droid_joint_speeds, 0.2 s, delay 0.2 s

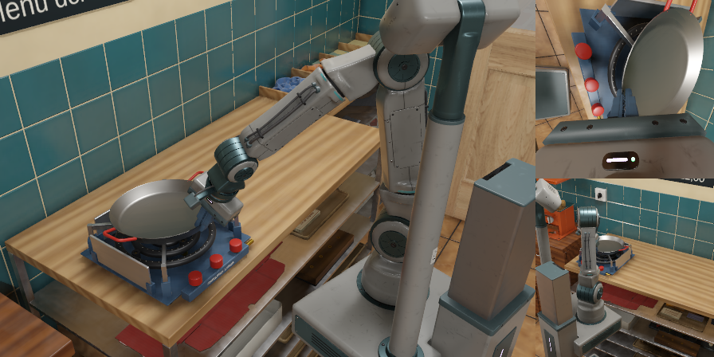R joints -21 3 32 127 -36 33 -24, 375 303 130, 45 12 -89, 86 22 46, 3. Torso joints 455. Base. Camera -450 825 845, 64 -56 -53, -66 -76 0

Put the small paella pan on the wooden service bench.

[0.39, -0.06, -0.41, 0.02, 0.43, -0.20, -0.93, 1.00, 0.000, 0.000, 0.000, 0.00]
